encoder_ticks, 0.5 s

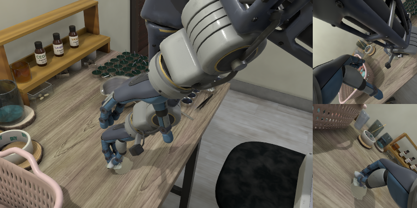R joints -11 58 -16 119 155 37 -146, 694 -124 40, 0 10 -99, 100 0 0, 0, tips 13 34 104, 18 46 106, 3 45 105, -10 40 102. L joints -56 12 -30 138 82 -11 -56, 569 -24 275, 0 0 -100, -100 0 0, 81, tips 13 10 103, 18 -89 104, 3 -89 105, -11 -90 102. Torso joints 581. Camera 394 295 584, 34 -73 -59, -89 -45 5
1923,2705,1862,3397,3817,2464,385,0,13,34,104,18,46,106,3,45,105,-10,40,102,1406,2184,1711,3620,2985,1920,1406,81,13,10,103,18,-89,104,3,-89,105,-11,-90,102,581

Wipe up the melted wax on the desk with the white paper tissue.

1946,2747,1869,3377,3821,2489,368,0,14,44,100,17,38,103,3,42,104,-10,40,102,1404,2182,1709,3620,2994,1920,1396,81,13,10,103,18,-89,104,3,-89,105,-11,-90,102,580
